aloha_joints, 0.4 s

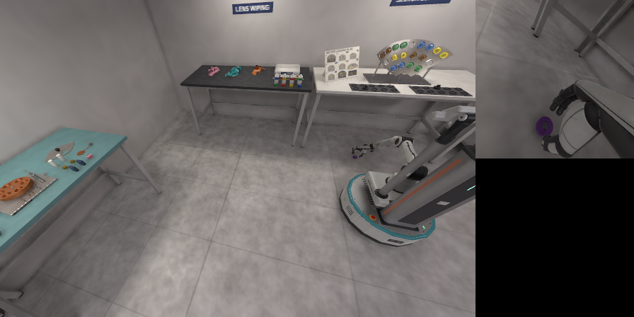R joints 10 83 54 47 44 -118, 781 -4 66, 0 0 -100, 65 76 0, 61, tips 21 25 177, 34 107 178, 9 107 178, -14 57 94, -31 56 84. Torso joints 10. Base. Camera -976 1048 1618, 65 21 -73, 25 -97 -6
[0.183, 1.452, 0.945, 0.818, 0.770, -2.054, 0.44, 0.021, 0.025, 0.177, 0.034, 0.107, 0.178, 0.009, 0.107, 0.178, -0.014, 0.057, 0.094, -0.031, 0.056, 0.084, 0.010, 0.000, 0.000, 0.000]

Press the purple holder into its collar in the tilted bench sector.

[0.182, 1.540, 0.854, 0.812, 0.772, -2.049, 0.36, 0.021, 0.031, 0.177, 0.034, 0.102, 0.178, 0.009, 0.101, 0.178, -0.014, 0.057, 0.094, -0.031, 0.056, 0.084, 0.010, 0.000, 0.000, 0.000]
